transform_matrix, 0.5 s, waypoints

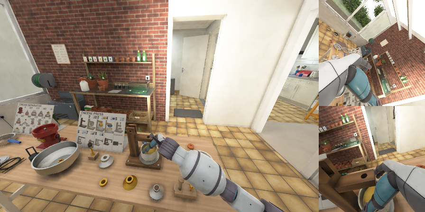R 780 -57 135, 40 60 -70, 81 -58 -3, 112, tips 21 -8 153, 30 124 155, 6 124 154. L 567 491 726, 80 -59 -12, -56 -80 20, 119, tips 21 13 152, 30 -130 154, 6 -130 154. Base. Camera 218 -17 673, 90 -17 -40, -18 -98 0
right matrix: 0.427 0.811 0.401 0.780 0.551 -0.584 0.596 -0.057 0.717 -0.033 -0.696 0.135; gripper: 0.112; thumb: 0.021 -0.008 0.153; index: 0.030 0.124 0.155; middle: 0.006 0.124 0.154
left matrix: 0.211 -0.559 0.802 0.567 0.095 -0.805 -0.586 0.491 0.973 0.200 -0.117 0.726; gripper: 0.119; thumb: 0.021 0.013 0.152; index: 0.030 -0.130 0.154; middle: 0.006 -0.130 0.154
base: 0.000 0.000 0.000

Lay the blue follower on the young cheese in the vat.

right matrix: 0.426 0.811 0.401 0.738 0.551 -0.585 0.596 -0.118 0.718 -0.033 -0.696 0.150; thumb: 0.022 -0.009 0.153
left matrix: 0.211 -0.559 0.802 0.567 0.095 -0.805 -0.586 0.490 0.973 0.200 -0.117 0.727
